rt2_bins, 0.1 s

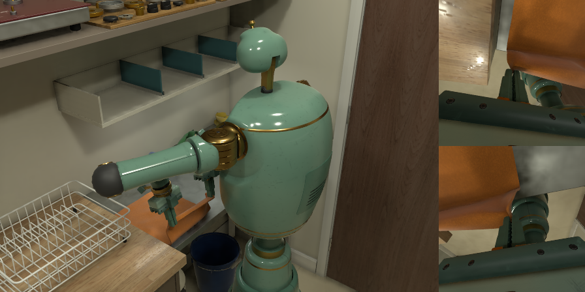R 238 41 968, -21 8 -98, 0 -100 -8, 3. L 235 256 968, -21 -8 -98, 0 -100 8, 2. Base. Camera -634 1103 1919, 54 -69 -48, -79 -61 -1

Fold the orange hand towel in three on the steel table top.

0 129 128 128 128 130 128 255 129 128 128 128 129 128 255 128 128 128
